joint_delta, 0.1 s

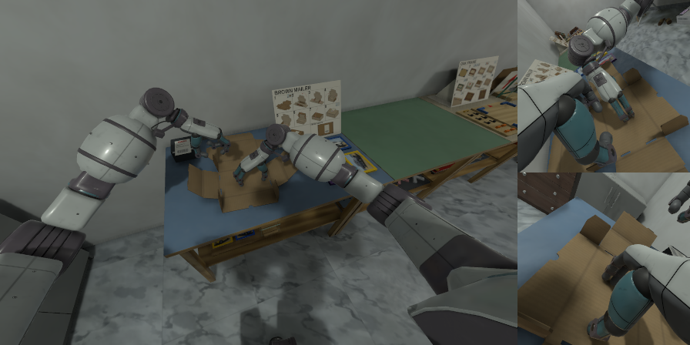R joints 64 35 -47 90 82 -76 -55, 689 -103 22, 0 1 -100, 0 100 1, 84, tips 22 4 153, 30 110 154, 7 108 154. L joints 75 29 -44 91 85 -83 -45, 724 39 180, 0 -7 -100, 0 100 -7, 26, tips 24 -26 136, 24 -92 139, 9 -54 96. Torso joints 484. Base. Head -13 48. Camera 186 -18 646, 65 -15 -75, -23 -97 0

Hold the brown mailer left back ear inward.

R498496494489493502495498t500502500i500499501m499501501 L502498500495500499498555t500531517i502469515m497456552 T499 E500500
